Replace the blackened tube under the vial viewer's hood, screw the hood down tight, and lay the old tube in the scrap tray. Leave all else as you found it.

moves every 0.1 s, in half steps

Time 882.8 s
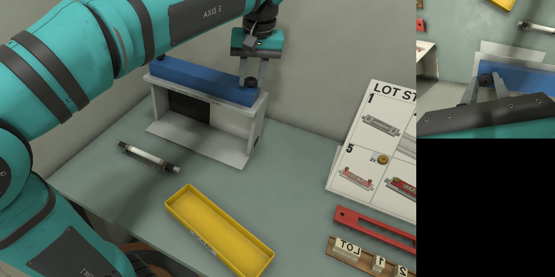C543 R527597402500600500401500510032

R498498498500500500496
R498498498500500500496
R498498498500500500496
hold
hold
R498498498500500500496
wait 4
R498498498500512500500
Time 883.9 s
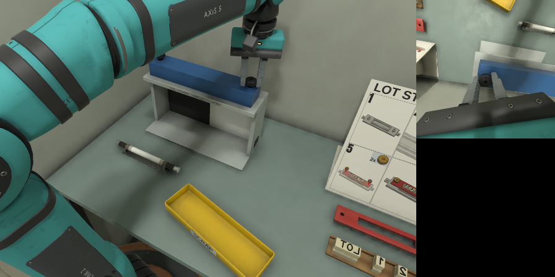C543 R527597402500600500401500510027

R498498498500544500500
R498498498500574500500
R500498498500594500500
R499498498500602500500
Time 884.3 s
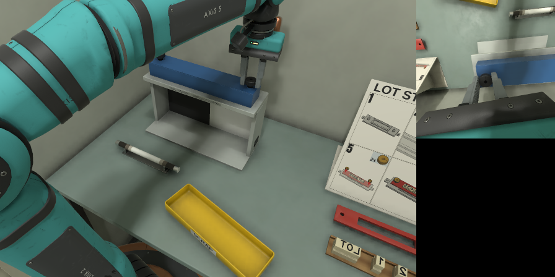C543 R527597402500600500409500542027

R499498498500604500500
R499498498500604500500
R499498499500602500500
R498498499500602500500
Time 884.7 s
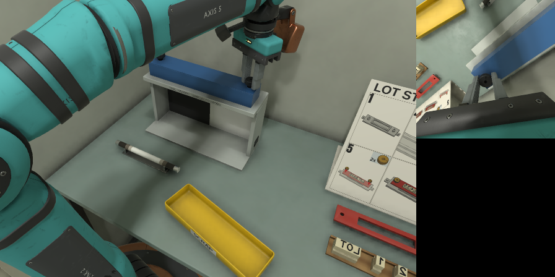C543 R527597402500600500449500586027

R498498499500604500500
R498498499500604500500
R498498500500604500500
R498498498500604500500
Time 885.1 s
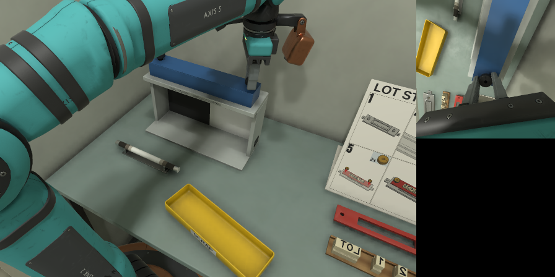C543 R527597402500600500506500600027

R498498498500604500500
R500498498498604500500
R499498498498604501500
R499498498498604501500
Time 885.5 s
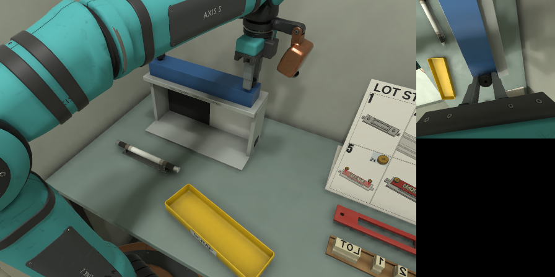C543 R527597402500600500561500579027

R499498498498604501500
R499498499499604501500
R498498499499604502500
R498498499500604500500
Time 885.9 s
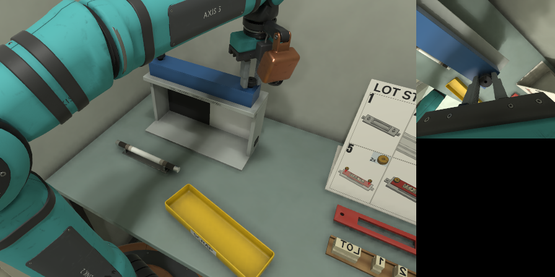C543 R527597402500600500595500531027

R499498497500592500500
R498498498500562500500
hold
R498498498500512500506
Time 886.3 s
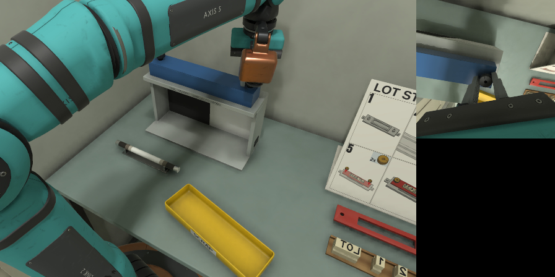C543 R527597402500600500600500491028

R498498498500504500500
hold
R498498498500500500506
hold
hold
R498498498500500500514
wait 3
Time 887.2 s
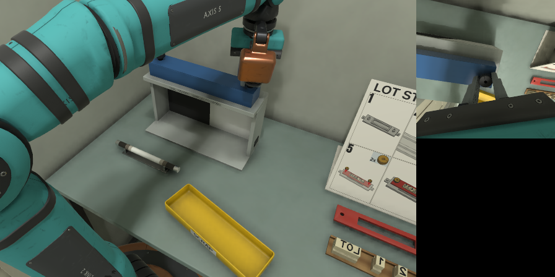C543 R527597403500600500599500490027

hold
hold
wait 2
R500498498500486500500
R500498498500450500500
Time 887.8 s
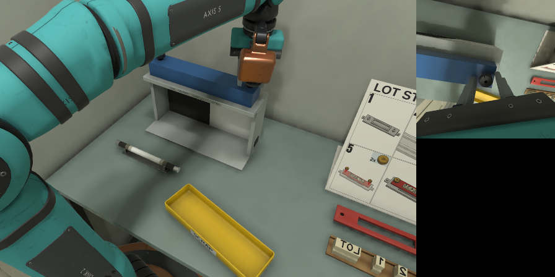C543 R527597402500600500600500491041

R500498498500414500500
R498498498502392500500
R498498500502384500500
R498498499500382500500
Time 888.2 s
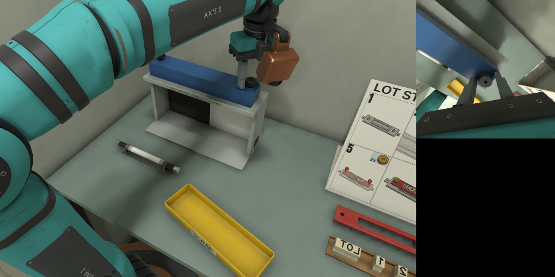C543 R527597403499600500590500544041

R499498497500380500500
R500498497501380498500
R500498497501380499500
R499498498502380499500
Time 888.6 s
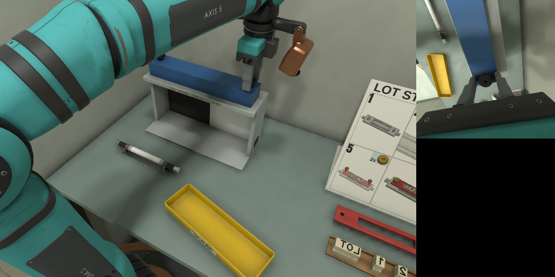C543 R527597402500600500541500591041

R499498498500380500500
R498498499500380500500
R498498496500380500500
R498498498502380500500
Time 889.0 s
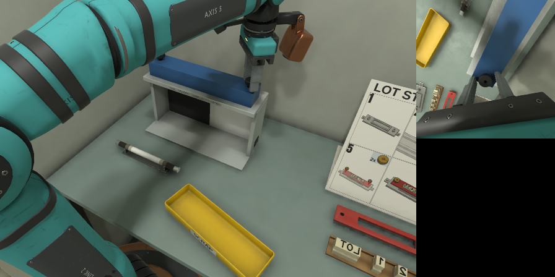C543 R527597402500600500474500596041

R499498498502380501500
R498496499502382501500
R498496499500382500500
R499498499500380500500
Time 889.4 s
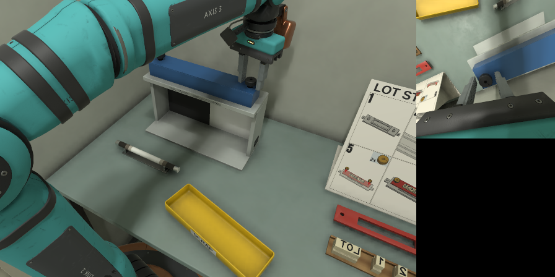C543 R527597402499600500419500558041

R499498498500388500500
R498498496501422502500
hold
R500498498
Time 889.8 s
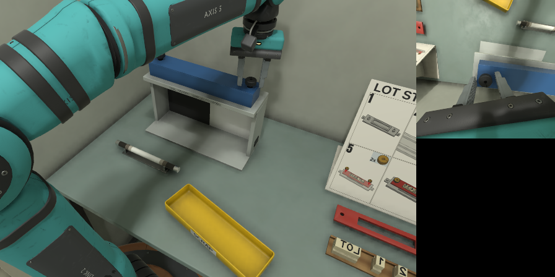C543 R527597402499600499401499511041

hold
hold
hold
R498498498500500498496
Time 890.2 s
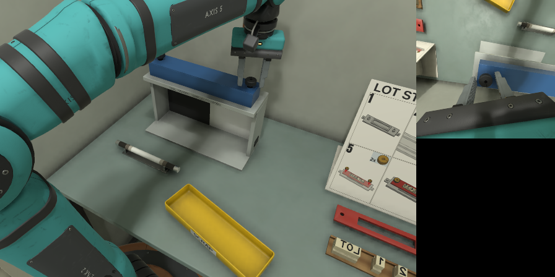C543 R527597402499600500401499510041

hold
R498498498500500500496
hold
R500498498500500500496
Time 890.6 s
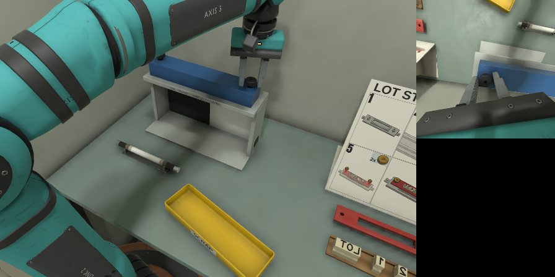C543 R527597402499600499401499510033

hold
R500498498500500500496
hold
R498498498500500500496
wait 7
R500498498500508500500
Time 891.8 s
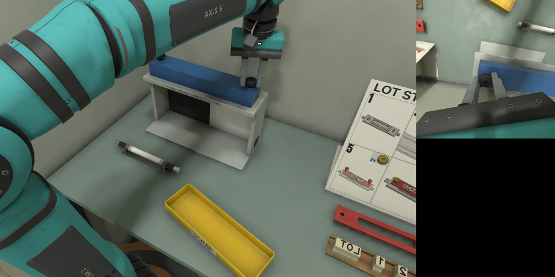C543 R527597402499600499401499510027

R498498498500536500500
R498498498500568500500
R498498498500592500500
R499498498500600500500
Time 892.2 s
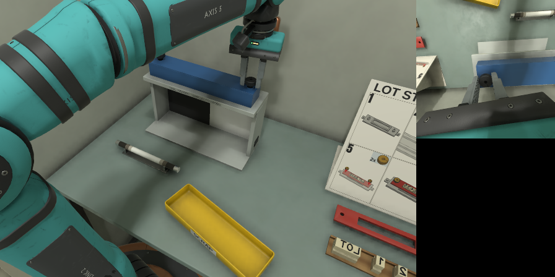C543 R527597402499600500408500539028

R499498498500604500500
R499498498500600500500
R499498498500582500500
R499498499500560500500
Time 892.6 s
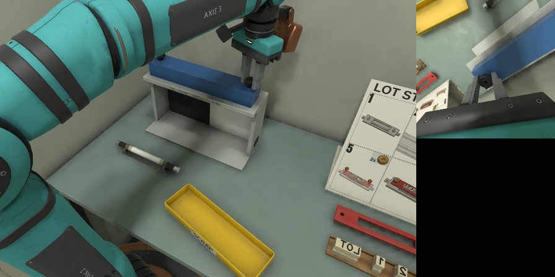C543 R527597402499600500442500582028

R498498499500544500500
R499498497500500500500
hold
hold
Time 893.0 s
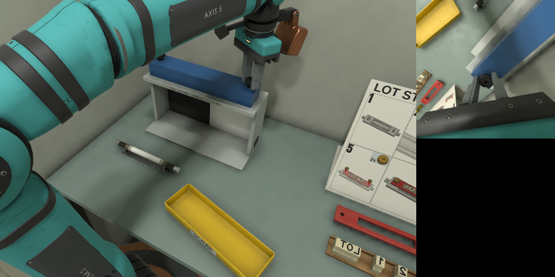C543 R527597402499600500451500587028

hold
hold
R499498497500500500515
hold
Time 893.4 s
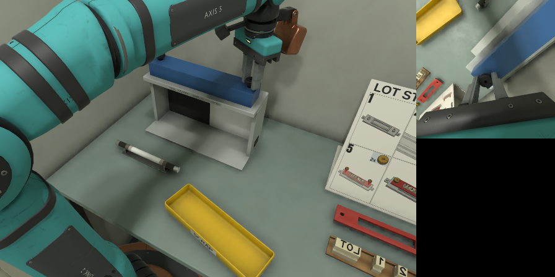C543 R527597402499600500449500586029

hold
R498498499
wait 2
R498498499500492500500
R498498499500458500500
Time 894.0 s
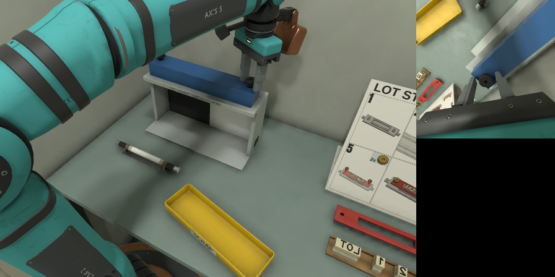C543 R527597402499600500449500586042

R498498499500420500500
R498498499500394500500
R498498499502392501500
R499498498501422502500
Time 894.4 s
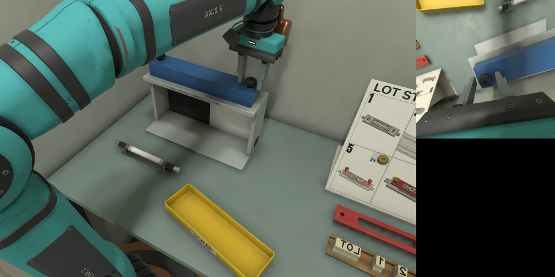C543 R527597402499600499414500550042

hold
R498498496
hold
hold
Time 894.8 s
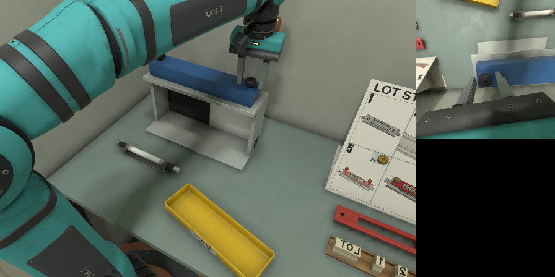C543 R527597402499600499406499534042

hold
R499498498499500498460
R499498498499500498460
R497498499502500499464
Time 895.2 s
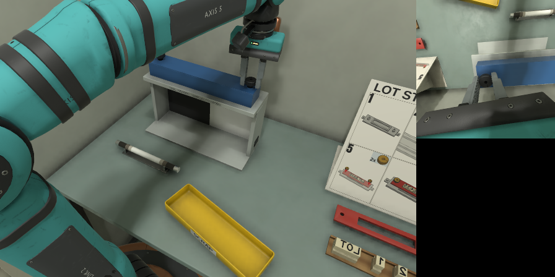C543 R527597402499600499406500534027

hold
hold
R499498498500500500500
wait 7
R499498498500502500500
R499498498500510500500
R497498499500518500500
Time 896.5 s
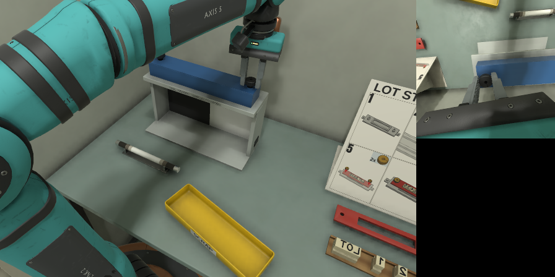C543 R527597402499600499406499535026

R497498499500526500500
R497498499500530500500
R499498498500528500500
R499498498500522500500
